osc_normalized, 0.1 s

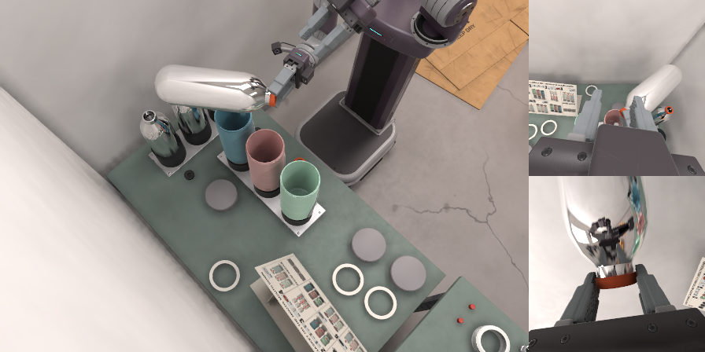R 507 30 605, 98 17 0, 0 0 -100, 50. L 463 101 843, 80 -18 -57, -22 -98 0, 40. Base. Camera 904 447 1574, -22 -27 -94, -71 70 -4

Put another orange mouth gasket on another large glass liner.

[0.004, 0.010, -0.019, -0.027, -0.028, 0.005, 0.15, 0.000, 0.000, 0.000, 0.000, 0.000, 0.000, 0.14, 0.000, 0.000, 0.000]
